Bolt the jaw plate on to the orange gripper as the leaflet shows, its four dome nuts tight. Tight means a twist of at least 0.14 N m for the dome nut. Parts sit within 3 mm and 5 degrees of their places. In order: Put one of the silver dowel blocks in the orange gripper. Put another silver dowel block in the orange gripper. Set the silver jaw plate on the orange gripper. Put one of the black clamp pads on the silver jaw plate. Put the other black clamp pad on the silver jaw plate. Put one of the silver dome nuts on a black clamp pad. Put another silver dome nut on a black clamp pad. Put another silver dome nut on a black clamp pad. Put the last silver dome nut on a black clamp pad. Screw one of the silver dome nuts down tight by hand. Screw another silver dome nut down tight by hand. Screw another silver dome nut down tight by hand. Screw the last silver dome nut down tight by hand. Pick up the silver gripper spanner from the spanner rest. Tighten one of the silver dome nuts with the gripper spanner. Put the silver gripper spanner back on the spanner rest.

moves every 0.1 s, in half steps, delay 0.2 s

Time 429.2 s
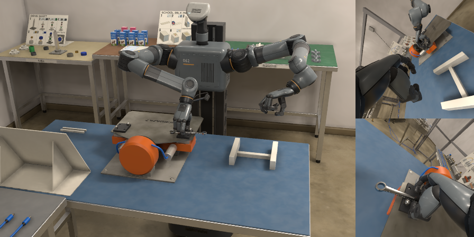C524 R505712683500600500458500409014t517525607i526567608m506544575r487540567e437646750 L598685664476593471597524498016t517477608i526431609m506456575r487460567e647634759

hold
hold
Rt500505500i500495500
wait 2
Ri500496500
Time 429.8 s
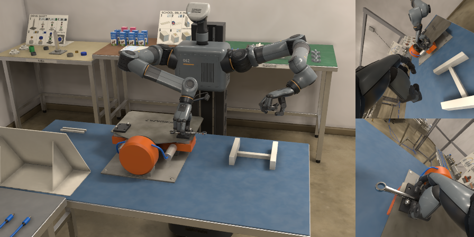C524 R505712683500600499458500409010t517528607i526564609m506544575r487540567e437646750 L598685664476593471597525498016t517477608i526431609m506456575r487460567e647634759

Ri500496501
Rt500502501i500496501
Rt500503501i500496501
Rt500503500i500495500
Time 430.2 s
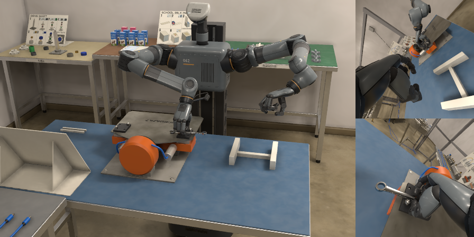C524 R505712683500600499458500409004t518530607i525559609m506544575r487540567e437646750 L598685664476593471597525498016t517477608i526431609m506456575r487460567e647634759

Rt500498500i500495500
Rt500501499i500498499m500500499r500500499
Rt501504499i500497498m500500497r500500497
Rt501505498i500498498
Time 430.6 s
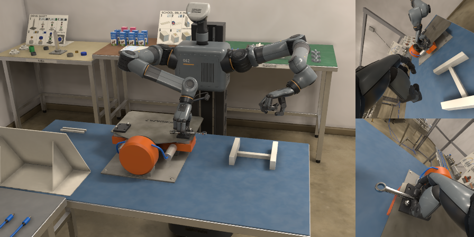C524 R505711683500600499458499409002t517531608i525555609m506544575r487540567e437646750 L598685664476593471597525498016t517477608i526431609m506456575r487460567e647634759

Ri500497499m500500497r500500497
Rm500500497r500500497
hold
Rt501505499i500495498m500500497r500500497
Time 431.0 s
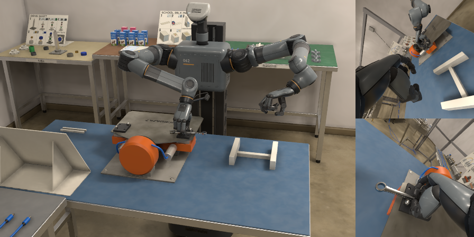C524 R505712683500600499458499409002t517532607i525556609m506544572r487540563e437646750 L598685664476593471597525498016t517477608i526431609m506456575r487460567e647634759

hold
R499502502m500500497r500500497
R499498502
R499492502m500500497r500501498
